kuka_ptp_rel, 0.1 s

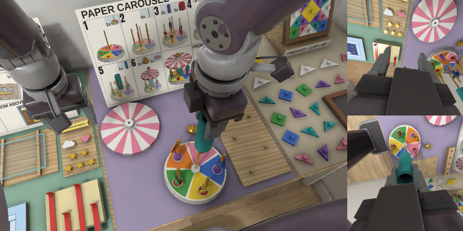R joints -32 6 45 100 0 28 -58, 335 -17 1086, 0 0 -100, 100 0 0, 35. L joints 6 43 17 96 0 24 -7, 464 235 1011, 0 0 -100, 0 -100 0, 66. Torso joints 880. Base. Camera 149 109 1469, 49 -16 -86, -31 -95 0

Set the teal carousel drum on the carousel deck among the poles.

R: PTP_REL {A1 -0.39, A2 0.63, A3 0.20, A4 -0.41, A5 -0.01, A6 -0.41, A7 0.39}
R: GRIP(30.4)
